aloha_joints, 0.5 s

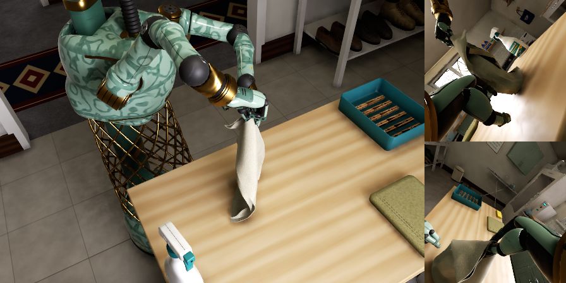R joints 144 -11 -60 74 -103 81 112, 463 -253 1049, 7 12 -99, 95 29 10, 0, tips 12 33 105, 15 43 105, 5 38 53. L joints 76 17 86 89 -147 -15 37, 446 -130 822, 34 -47 -81, -26 78 -56, 28, tips 13 -11 105, 13 -67 105, 5 -37 62. Torso joints 566. Camera 591 -831 1626, -25 63 -73, 95 31 -6
[1.329, 0.292, 1.508, 1.559, -2.569, -0.253, 0.654, 0.35, 0.013, -0.011, 0.105, 0.013, -0.067, 0.105, 0.005, -0.037, 0.062, 2.520, -0.193, -1.044, 1.298, -1.792, 1.422, 1.963, 0.00, 0.012, 0.033, 0.105, 0.015, 0.043, 0.105, 0.005, 0.038, 0.053, 0.566]

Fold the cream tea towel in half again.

[1.331, 0.299, 1.505, 1.565, -2.565, -0.251, 0.654, 0.35, 0.013, -0.011, 0.105, 0.013, -0.067, 0.105, 0.005, -0.036, 0.062, 2.523, -0.191, -1.047, 1.292, -1.795, 1.429, 1.968, 0.00, 0.014, 0.053, 0.097, 0.017, 0.023, 0.095, 0.005, 0.038, 0.053, 0.566]
